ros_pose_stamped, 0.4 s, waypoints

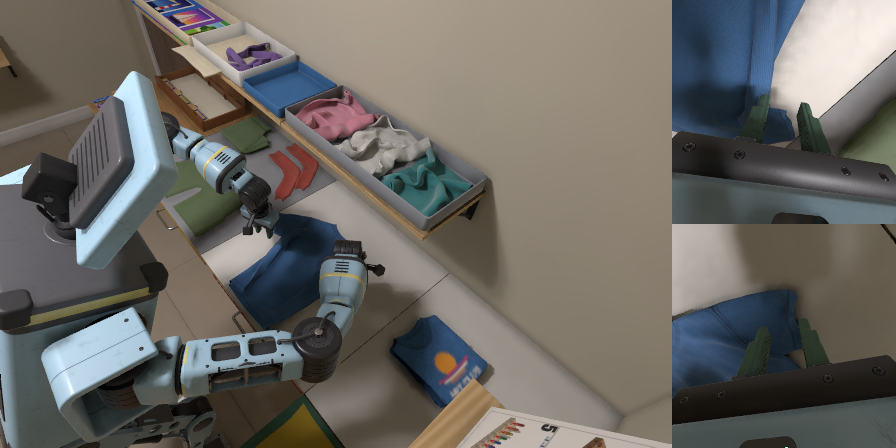R 630 -228 823, 17 3 -98, -59 -80 -13, 34. L 527 93 859, 9 11 -99, -37 93 6, 34. Base. Camera 164 -658 1831, 44 49 -75, 77 -64 3
right_pose: {position: {x: 0.6300, y: -0.2275, z: 0.8233}, orientation: {x: -0.945, y: 0.315, z: -0.077, w: 0.042}}
right_gripper: {position: 0.0342}
left_pose: {position: {x: 0.5275, y: 0.0926, z: 0.8589}, orientation: {x: -0.188, y: 0.980, z: 0.044, w: 0.055}}
left_gripper: {position: 0.0339}
base: {forward: 0.0000, left: 0.0000, turn_left: 0.000}

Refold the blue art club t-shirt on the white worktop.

right_pose: {position: {x: 0.6291, y: -0.2272, z: 0.8197}, orientation: {x: -0.946, y: 0.313, z: -0.077, w: 0.042}}
left_pose: {position: {x: 0.6222, y: 0.1715, z: 0.8270}, orientation: {x: -0.325, y: 0.942, z: -0.042, w: 0.078}}
